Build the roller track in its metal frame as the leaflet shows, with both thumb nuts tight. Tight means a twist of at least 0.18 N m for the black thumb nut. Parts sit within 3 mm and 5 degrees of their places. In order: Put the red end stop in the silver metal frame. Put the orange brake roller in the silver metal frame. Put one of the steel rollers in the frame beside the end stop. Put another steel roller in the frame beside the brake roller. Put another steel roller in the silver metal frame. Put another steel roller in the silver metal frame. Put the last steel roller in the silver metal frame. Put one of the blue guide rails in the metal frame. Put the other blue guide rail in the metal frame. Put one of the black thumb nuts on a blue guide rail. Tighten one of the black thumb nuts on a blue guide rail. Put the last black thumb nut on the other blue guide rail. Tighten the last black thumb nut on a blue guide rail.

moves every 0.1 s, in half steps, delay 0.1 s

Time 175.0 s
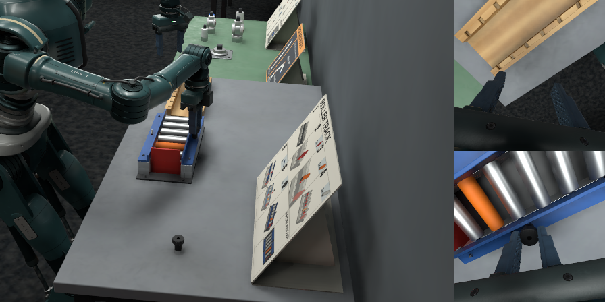C530 R490702629499600500546501589024e454651563 L463686736500600499419500442066e399637775

R500500500500576500500
R500500500500576500500
R500500500500578500500
R500500500500580500500
R500500500500578500500
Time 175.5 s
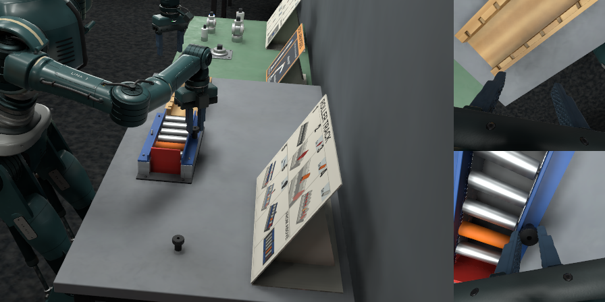C530 R490702629499600501592501539024e454653563 L463686736500600499419500442066e399637775

R500500500500576500500
R500500500500572500500
R500500500499548501500
hold
hold
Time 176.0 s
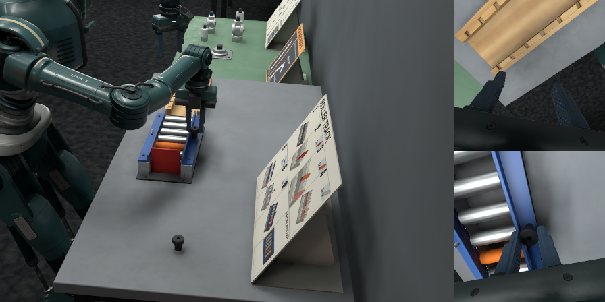C530 R490702629499600501600501491024e454655564 L463686736500600499419500442066e399637775

R500500500500500500500
hold
R500500500500500500515
hold
hold
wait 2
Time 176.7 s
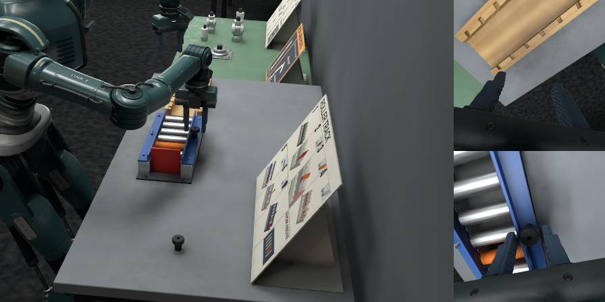C530 R490702629499600501600501491039e454655564 L463686736500600499419500442066e399637775

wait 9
R500500500500486500500
R500500500500462500500
R500500500500442500500
R500500500500436500500
R501500499500436500500
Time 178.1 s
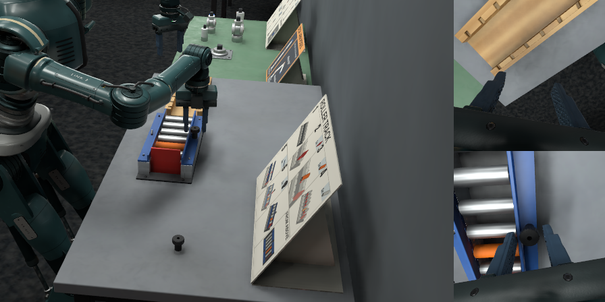C530 R490702629499600500598501520039e454654563 L463686736500600499419500442066e399637775

R501500499500436500500
R500500500500436500500
R500500500501436501500
R500500500501434501500
R500500500500436500500
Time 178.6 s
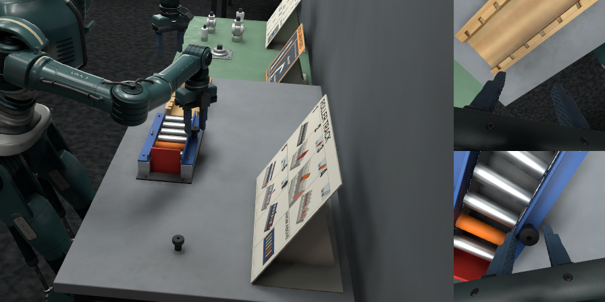C530 R490702629498600500571501571039e454652563 L463686736500600499419500442066e399637775

R500500500500436500500
R500498500500436500500
R500500500500436500500
R499500501500436500500
R499500501500436500500
